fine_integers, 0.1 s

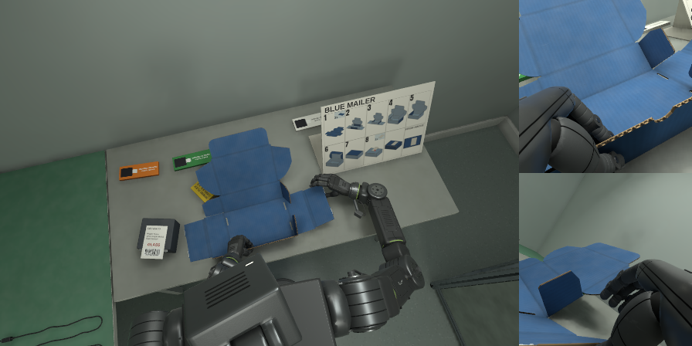R 453 -278 871, 22 70 -68, 49 52 70, 52, tips 12 6 104, 17 71 106, 3 71 105, -10 69 102, -23 74 92. L 306 -1 841, 8 -47 -88, -100 -1 -8, 0, tips 12 -24 104, 17 -33 102, 4 -34 101, -10 -39 102, -23 -40 91. Base. Camera 90 -31 1947, 40 -4 -92, -17 -98 -3
45325,-27756,87070,-8696,-27392,-12606,5208,1212,618,10417,1737,7109,10568,320,7064,10547,-1031,6914,10248,-2335,7354,9213,30602,-98,84128,19708,-19837,5846,0,1232,-2415,10397,1679,-3339,10206,405,-3430,10110,-1043,-3853,10246,-2347,-3993,9128,0,0,0

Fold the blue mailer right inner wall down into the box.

48346,-26804,88668,-10154,-23777,-13159,8060,1413,-1982,9917,1737,8709,10468,320,8864,10547,-1031,8814,10248,-2335,8554,8713,31525,106,83803,20212,-19443,5815,0,1445,-5339,9178,1462,-1922,9298,489,-2609,9539,-1042,-3934,10245,-2316,-4044,9217,3,-11,0
